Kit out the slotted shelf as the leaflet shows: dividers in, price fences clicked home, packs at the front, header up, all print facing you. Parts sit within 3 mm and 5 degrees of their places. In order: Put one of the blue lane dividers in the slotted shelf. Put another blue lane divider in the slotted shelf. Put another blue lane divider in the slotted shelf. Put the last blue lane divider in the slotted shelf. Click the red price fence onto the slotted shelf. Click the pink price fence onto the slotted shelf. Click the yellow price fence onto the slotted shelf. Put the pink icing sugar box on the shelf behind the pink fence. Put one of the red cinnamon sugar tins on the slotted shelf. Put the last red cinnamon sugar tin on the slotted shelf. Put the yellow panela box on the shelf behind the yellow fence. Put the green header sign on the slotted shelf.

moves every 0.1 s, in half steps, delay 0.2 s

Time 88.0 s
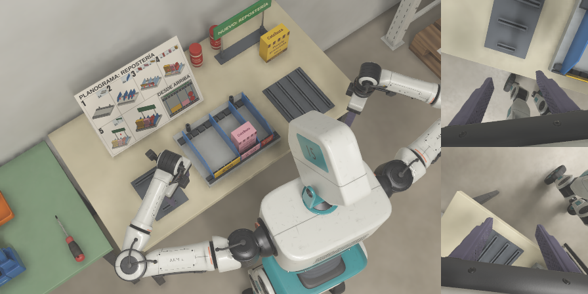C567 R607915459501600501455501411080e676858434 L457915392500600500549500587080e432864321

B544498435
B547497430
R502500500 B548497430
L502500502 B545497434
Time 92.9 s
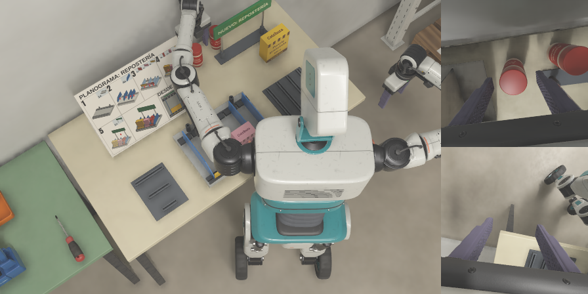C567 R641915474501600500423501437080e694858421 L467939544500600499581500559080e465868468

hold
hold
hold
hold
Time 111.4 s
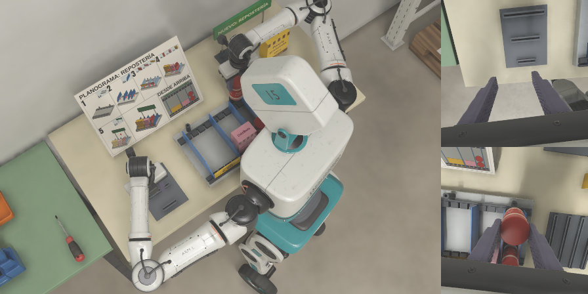C567 R509909484495600507584501555049e571851524 L436915387501600499578500563064e443863313

R532516457
R516510477
R505504492
hold
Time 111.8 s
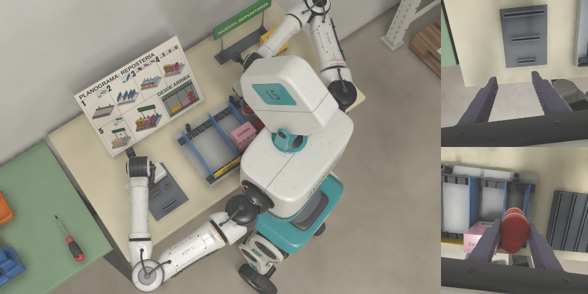C567 R520912471495600506584501554049e570850524 L436915386501600499578500563064e443863313

hold
R500508500500500502500
R500520498502502502500
R500542500
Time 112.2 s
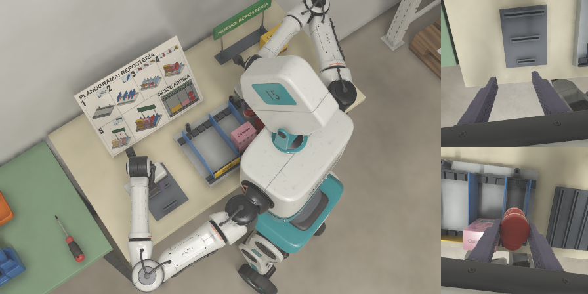C567 R520913470495600506584501554049e569851523 L436915387500600499578500563064e443863313

R500562500
R500566498
R502560496
R503544494
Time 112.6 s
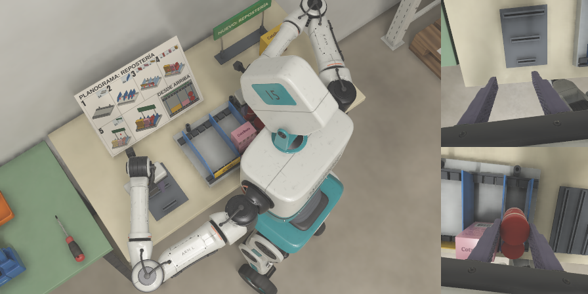C567 R520924469495600507584501554049e569855524 L436915387500600499578500563064e443863313

R504528496
R502514498
R500504500
hold
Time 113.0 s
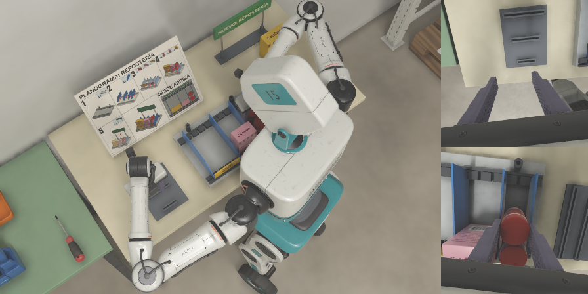C567 R521933469495600507584501554049e567861524 L436915387500600499578500563064e443863313

hold
R502498500
R504500498502498502500
R502504498
R500508500500500500500
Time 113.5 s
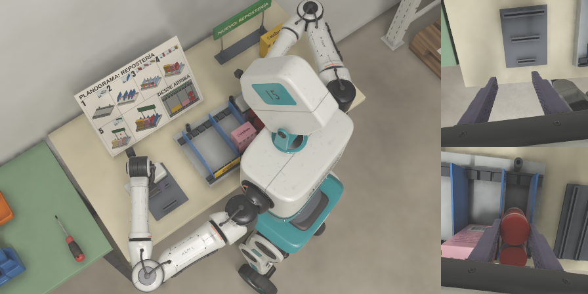C567 R521933469495600507584501554049e568862524 L436915387500600499578500563064e443863313

R500506500
hold
hold
R500502500500500500515
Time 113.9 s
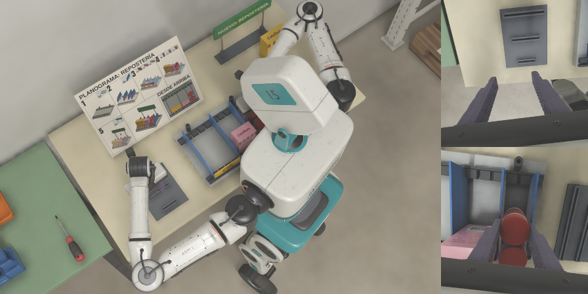C567 R521934468494600507584501554049e567862524 L436915387500600499578500563064e443863313

hold
hold
hold
hold
hold
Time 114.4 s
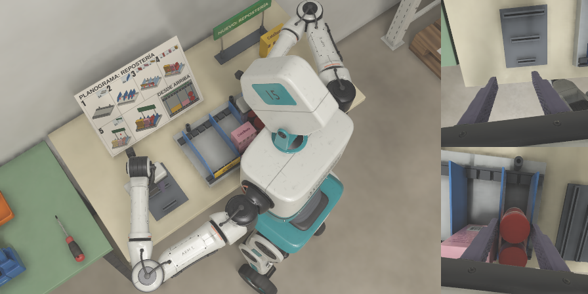C567 R521934468494600507584501554064e567863524 L436915387500600499578500563064e443863313

R500494500
R500482500e500482500
R500460502500504500500
R502436504498512500500
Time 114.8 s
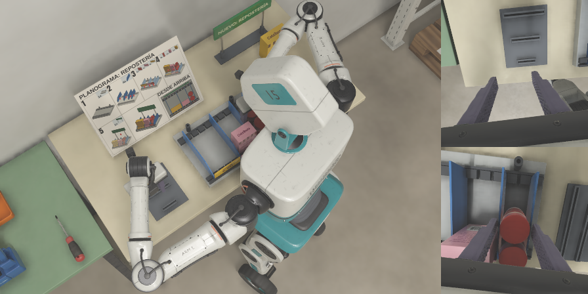C567 R521933468494600507584501554064e567862524 L436915387500600499578500563064e443863313

R508428519498524500521
R514434543496540500500
R520456571494554501500
R527482600494558501500
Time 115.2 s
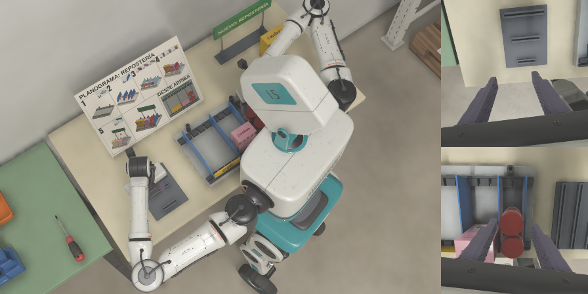C567 R522920471495600507590502543064e571855524 L436915386501600499578500563064e443863313

R534500617496558500500
R537508621498556500500
R537512621498554500500
R537514619498554500500
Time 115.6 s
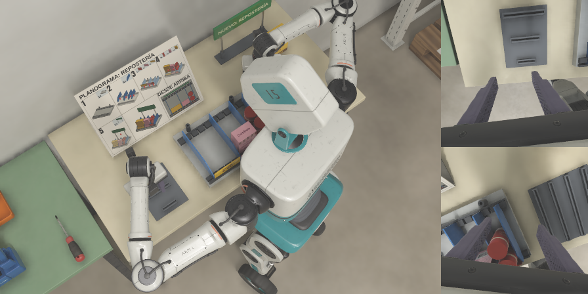C567 R528916493496600504600504500085e593856525 L436915387501600499578500563064e443863313

R537514621498554498500
R537514623498554498500
R535516623498554498500
R533518622500554498500
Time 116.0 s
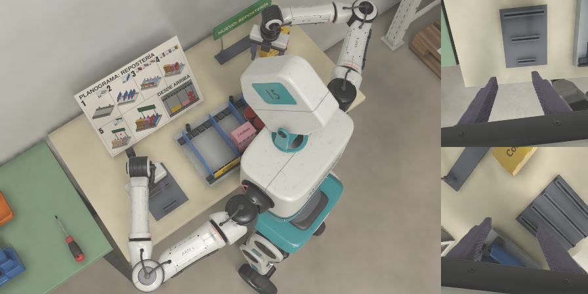C567 R536919519498600502592503460085e610860522 L436915387500600499578500563064e443863313

R530518612500550498500
R525518598500544500500
R517516575502532500500e494496501
R510510549502520498500
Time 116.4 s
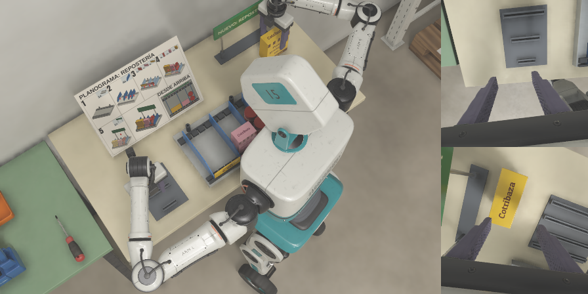C567 R543922543499600500569500428085e614862521 L436915387500600499578500563064e443863313

R502502528502512498500
hold
R500502502
hold
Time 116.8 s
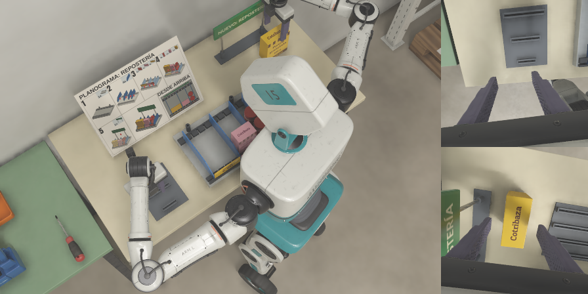C567 R545924553500600500558500419085e612861521 L436915387500600499578500563064e443863313

hold
R498512500
R500526498
R500544498
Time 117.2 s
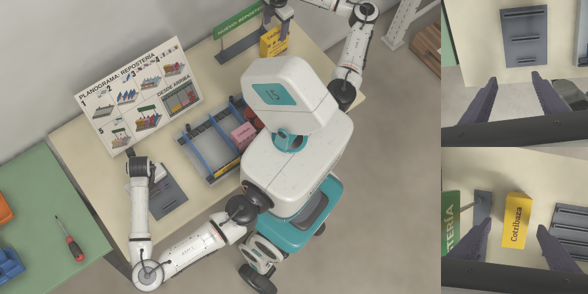C567 R545925553500600500558500419085e612861521 L436915387500600499578500563064e443863313

R502554498500498502500
R502548498
R502534498
R500516500
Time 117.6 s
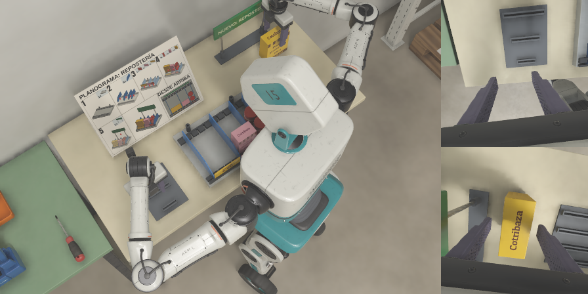C567 R545934552500600500559500419085e612863521 L436915387500600499578500563064e443863313

hold
R500500500
R500500500500500500460
R500500500500500500460
R500500500500500500460
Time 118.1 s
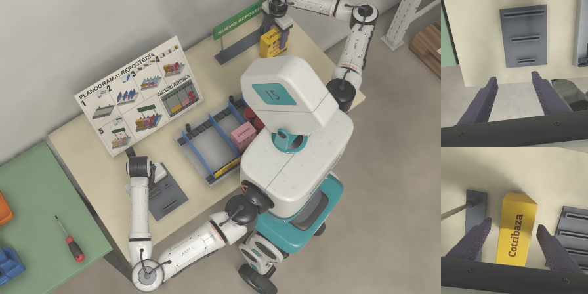C567 R545938552499600500559501419085e613864521 L436915387500600499578500563064e443863313

hold
R500500500500500500460
hold
hold
hold
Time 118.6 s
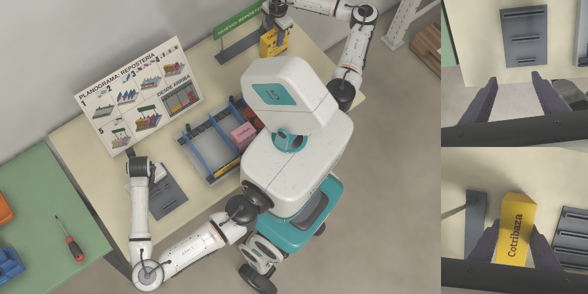C567 R545938552499600500559501419050e613864521 L436915387500600499578500563064e443863313

hold
hold
R500498500
R500486500
R497470494
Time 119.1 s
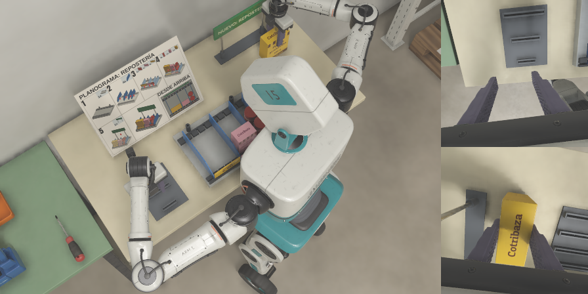C567 R545938552499600500559501419050e613864521 L436915387500600499578500563064e443863313

R486446475
R478430452
R468432431
R463444417
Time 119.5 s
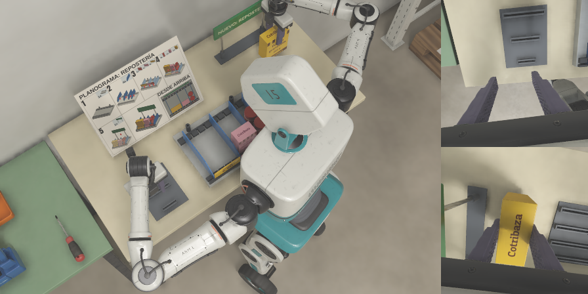C567 R543930549499600500559501419050e613863521 L436915387500600499578500563064e443863313

R458454411e475486508
R458460409500502500500e471482509
R458462409e465478509
R456462409
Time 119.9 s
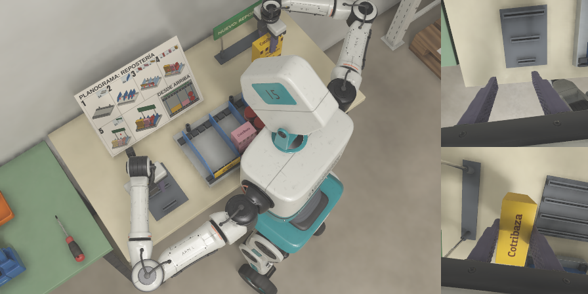C567 R535919531500600501559501419050e610860522 L436915387500600499578500563064e443863313

R456462408
R456462406498500500500
R456460406
R458460405
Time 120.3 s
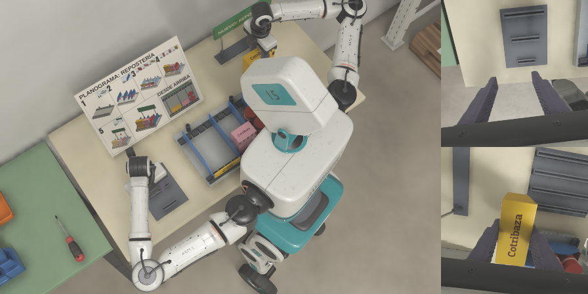C567 R526911511500600501558501419050e601856524 L436915387500600499578500563064e443864313

R459460403
R459460401
R460462405e419460487
R460464409e420458481
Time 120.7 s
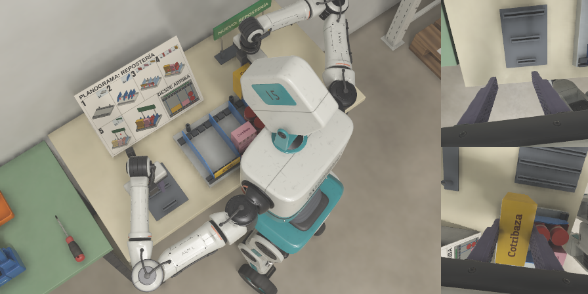C567 R517903490500600501558501419050e585850525 L436915387500600499578500563064e443864313

R460462411e417460473
R460462409e417460465
R456460408e418458457
R454462408
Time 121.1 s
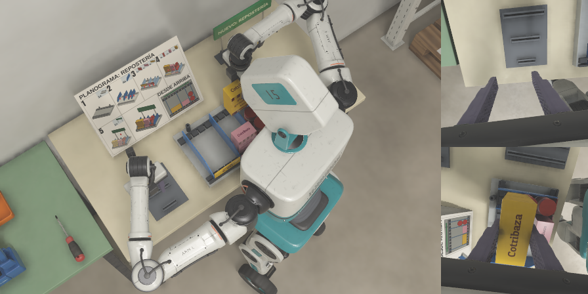C567 R508895470500600501558501419050e566842521 L436915387500600499578500563064e443863313

R454462406500502502500
R456466406
R458480409
R461502417
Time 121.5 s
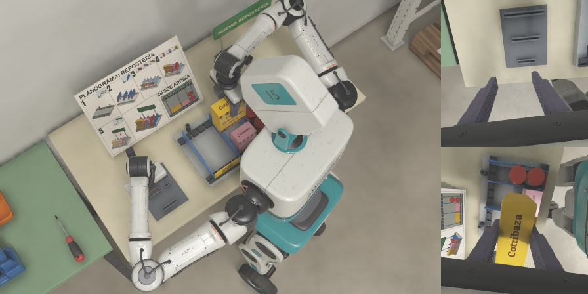C567 R498888449500600501557501418050e548833509 L436915387500600499578500563064e443863313

R471540438
R480570460498500500500
R490584481
R497580494
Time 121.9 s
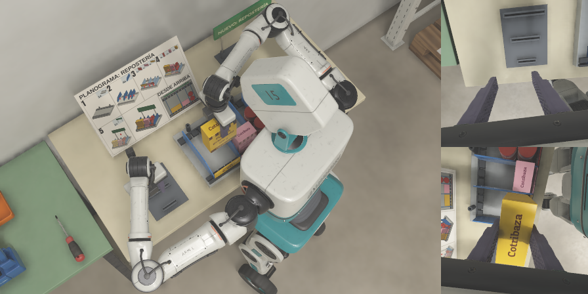C567 R491892433500600501557501418050e534831497 L436915386500600499578500563064e443863313

R500560500
R500538500e496512502
R500516500
R500502500
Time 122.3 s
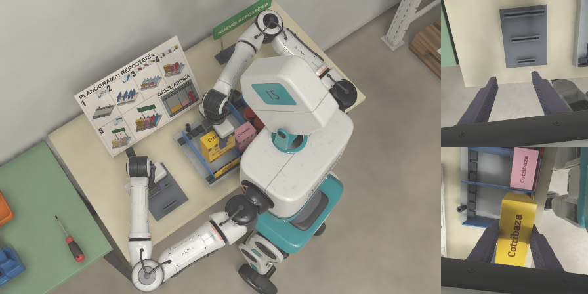C567 R490908432500600500557501418050e530838497 L436915387500600499578500563064e443863313

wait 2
R500506502
R500518502500500502500
R500540502
R498556500
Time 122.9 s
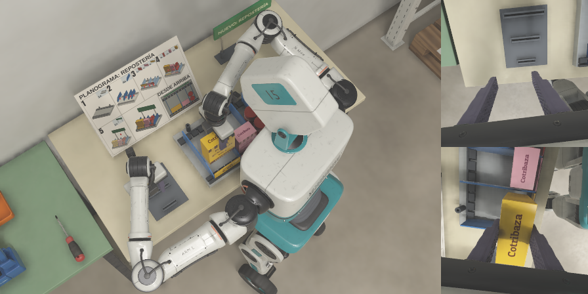C567 R490910432500600501557501418050e529839497 L436915387500600499578500563064e443863313

R502562498
R504554496
R506540495
R504526496
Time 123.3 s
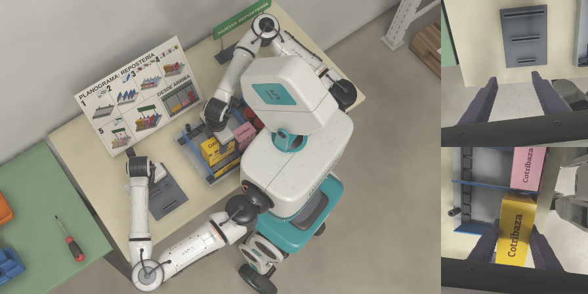C567 R490922432499600501557501418050e528845497 L436915387501600499578500563064e443863313

R502510498
R500500500
R500496500
hold
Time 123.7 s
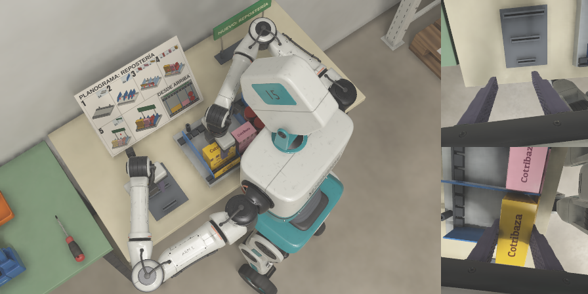C567 R491929431499600501557501418050e527848497 L436915387500600499578500563064e443863313

hold
hold
R502498498
R502504498
R500508498
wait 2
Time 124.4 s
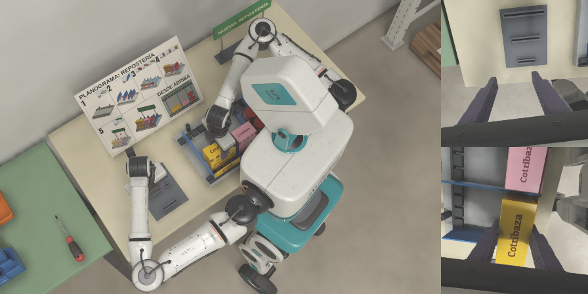C567 R491930431499600501557501418050e526848497 L436915387500600499578500563064e443863313

hold
R500500500500500500516
hold
hold
hold
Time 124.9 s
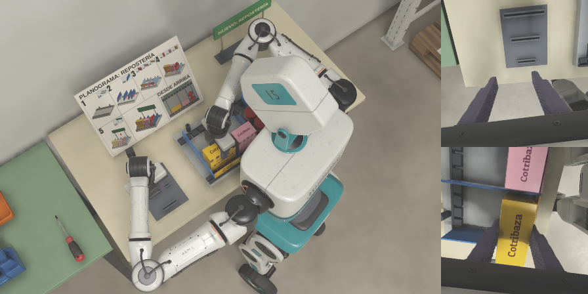C567 R491930431499600501557501418050e526849497 L436915387500600499578500563064e443863313

hold
hold
R500494500
R500480500
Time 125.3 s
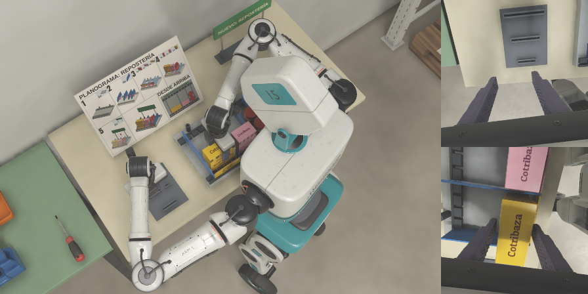C567 R491930431499600501557501418066e526849497 L436915387500600499578500563064e443863313

R500460500
R500440500
R501434514500500498474
R503438540
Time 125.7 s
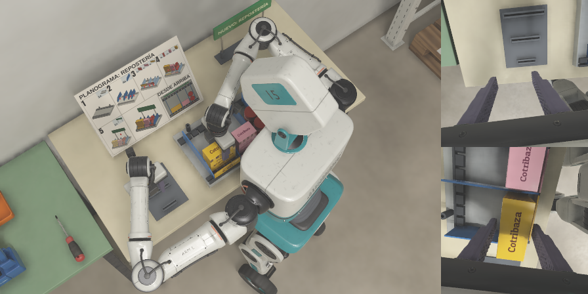C567 R491926431499600501557501418066e527847497 L436915387501600499578500563064e443863313

R508448566
R511460585
R513472597
R513478605
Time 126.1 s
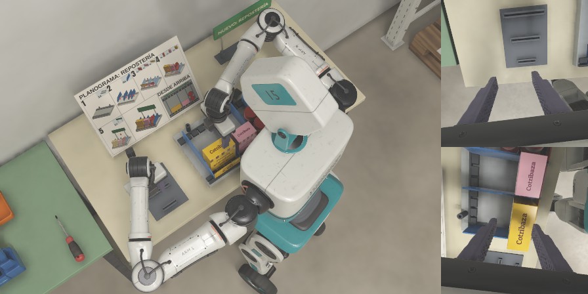C567 R491912439499600500557501418066e534841502 L436915386501600499578500563064e443863313

R511482607e572500546
R509486604
R509488604
R509490604
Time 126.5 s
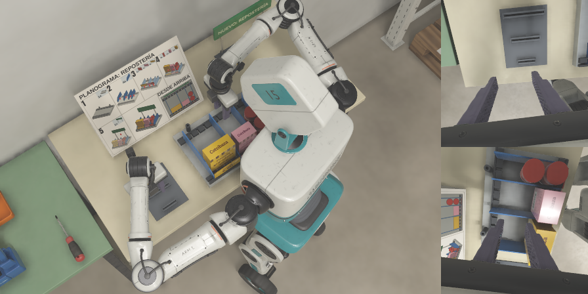C567 R494907461499600500557500418040e549842514 L436915387501600499578500563064e443863313

R509488606
R511486605
R513484605
R513486605
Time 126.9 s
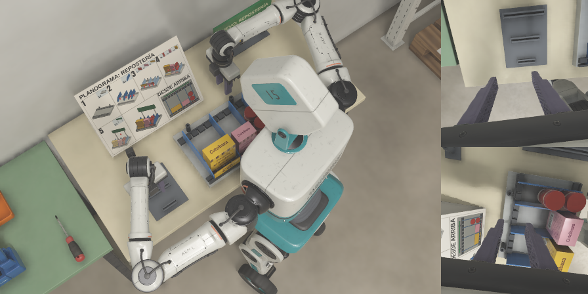C567 R496904484500600500557500418040e562844520 L436915387501600499578500563064e443863313

R513486603
R513486601e526496504
R511488601
R509492604
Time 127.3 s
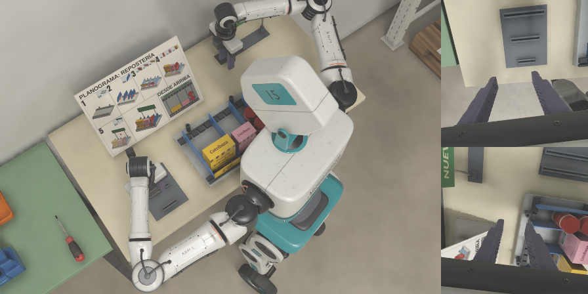C567 R499901506500600500557500418040e571846523 L436915387500600499578500563064e443863313

R509498606
R509498604
R511500599
R510504591
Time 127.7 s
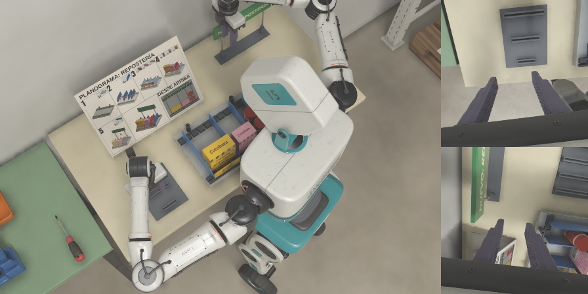C567 R501899529500600500557500418040e574847523 L436915387500600499578500563064e443863313

R507506576
R503506552
R500506528
hold
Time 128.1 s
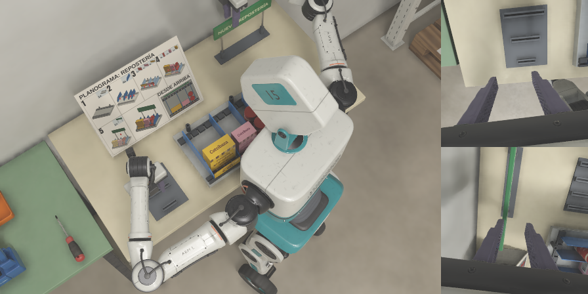C567 R503900549500600499557500418040e571848523 L436915387500600499578500563064e443863313

R498500502
hold
hold
R498512500
R498528502
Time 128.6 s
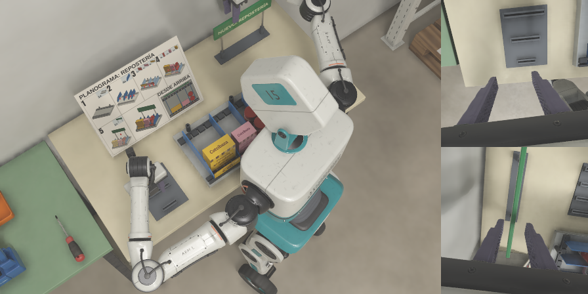C567 R503900552500600500557500418040e570848523 L436915387500600499578500563064e443863313

R498548504
R496558504
R498550504
R500534502
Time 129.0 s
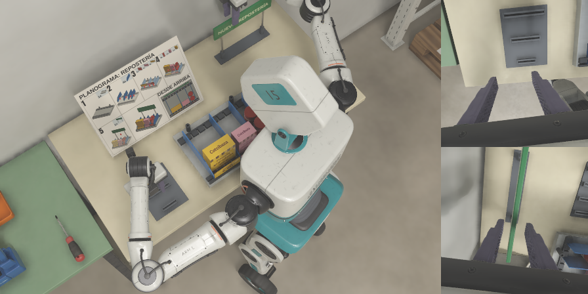C567 R503906553500600501557501418040e570850524 L436915387500600499578500563064e443863313

R500516500
R500504500
hold
R500500500500502500460
